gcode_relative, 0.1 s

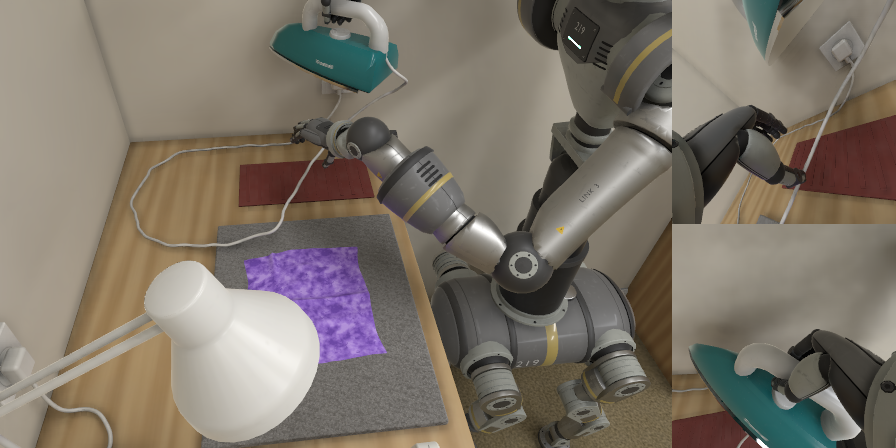R 535 -198 1253, 18 -12 -98, -57 -82 0, 0, tips 13 29 103, 17 45 106, 4 38 101, -10 37 100, -24 43 91. L 578 -55 1043, 22 -36 -91, -48 77 -42, 56, tips 13 -7 105, 18 -76 106, 4 -77 105, -10 -77 102, -23 -77 91. Camera 642 781 1633, -9 -72 -69, -99 12 1

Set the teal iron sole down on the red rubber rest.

T1 G91 G1 X0.0 Y0.0 Z0.0 A0.0 B0.0 C0.0 S0.0
T2 G91 G1 X2.0 Y-6.1 Z-7.2 A0.0 B0.0 C0.0 S58.9
T2 M100 (thumb) 0.0 8.0 -0.7
T2 M100 (index) 0.0 -1.7 -0.7
